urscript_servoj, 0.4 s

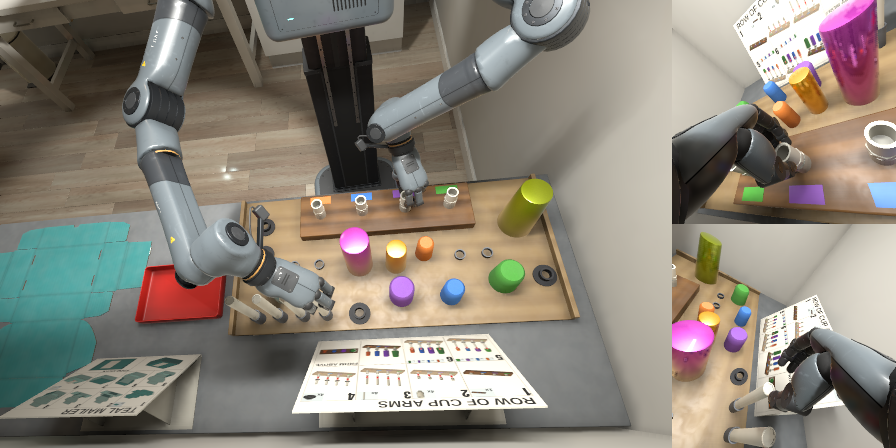R joints 50 41 -45 61 -91 58 132, 653 -106 260, 0 1 -100, 49 87 1, 40, tips 17 19 123, 26 75 125, 6 75 125, -13 40 67. L joints 76 43 -116 117 -153 75 -44, 383 134 110, 0 0 -100, -94 -34 0, 22, tips 16 -27 123, 25 -66 125, 6 -65 124, -14 -43 57. Torso joints 820. Base. Camera 848 23 948, -44 -9 -89, 9 99 -14
servoj([0.8735, 0.7081, -0.7814, 1.0667, -1.5888, 1.0102, 2.3103]) # right
rq_move(150) # right
set_thumb([0.017, 0.019, 0.123]) # right
set_index([0.026, 0.075, 0.125]) # right
set_middle([0.006, 0.075, 0.125]) # right
set_ring([-0.013, 0.040, 0.067]) # right
servoj([1.3316, 0.7550, -2.0319, 2.0446, -2.6755, 1.3139, -0.7686]) # left
rq_move(197) # left
set_thumb([0.016, -0.027, 0.123]) # left
set_index([0.025, -0.066, 0.125]) # left
set_middle([0.006, -0.065, 0.124]) # left
set_ring([-0.014, -0.043, 0.057]) # left
set_torso([0.820])
set_base([0.000, 0.000, 0.0000])

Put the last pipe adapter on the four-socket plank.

servoj([0.8732, 0.7090, -0.7815, 1.0684, -1.5893, 1.0099, 2.3114]) # right
set_thumb([0.017, 0.018, 0.123]) # right
set_index([0.026, 0.074, 0.125]) # right
set_middle([0.006, 0.075, 0.124]) # right
set_ring([-0.013, 0.040, 0.068]) # right
servoj([1.2784, 0.7289, -1.9580, 1.9911, -2.5724, 1.4203, -0.6745]) # left
rq_move(189) # left
set_thumb([0.016, -0.025, 0.123]) # left
set_index([0.025, -0.067, 0.125]) # left
set_middle([0.006, -0.066, 0.125]) # left
set_ring([-0.013, -0.043, 0.057]) # left
set_base([0.000, 0.000, -0.0007])
